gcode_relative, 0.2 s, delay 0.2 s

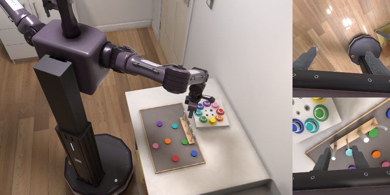R 204 -564 144, 0 0 -100, -99 -13 0, 47. L 436 421 343, 0 0 -100, 0 -100 0, 110. Base. Camera -688 -643 1302, 59 23 -77, 38 -92 2

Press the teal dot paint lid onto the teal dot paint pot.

T1 G91 G1 X-10.7 Y21.7 Z-29.4 A0.3 B-0.4 C1.6 S47.1
T2 G91 G1 X0.0 Y1.0 Z-0.3
